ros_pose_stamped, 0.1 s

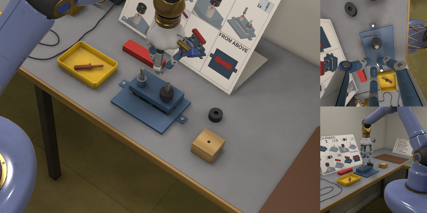R 558 -140 135, 0 0 -100, -76 65 0, 17, tips 0 -17 146, 15 8 146, -14 8 146. Base. Camera -217 -631 1104, 53 33 -78, 60 -79 8
pose: {position: {x: 0.5585, y: -0.1399, z: 0.1350}, orientation: {x: -0.417, y: 0.909, z: 0.000, w: 0.001}}
gripper: {position: 0.0169}
thumb: {thumb_x: 0.0000, thumb_y: -0.0165, thumb_z: 0.1459}
index: {index_x: 0.0150, index_y: 0.0082, index_z: 0.1458}
middle: {middle_x: -0.0136, middle_y: 0.0080, middle_z: 0.1458}
base: {forward: 0.0000, left: 0.0000, turn_left: 0.000}

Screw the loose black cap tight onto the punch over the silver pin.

pose: {position: {x: 0.5754, y: -0.1891, z: 0.1268}, orientation: {x: -0.393, y: 0.920, z: 0.000, w: 0.001}}
gripper: {position: 0.0287}
thumb: {thumb_x: 0.0000, thumb_y: -0.0245, thumb_z: 0.1469}
index: {index_x: 0.0220, index_y: 0.0132, index_z: 0.1468}
middle: {middle_x: -0.0206, middle_y: 0.0120, middle_z: 0.1468}
base: {forward: -0.0001, left: 0.0000, turn_left: 0.000}
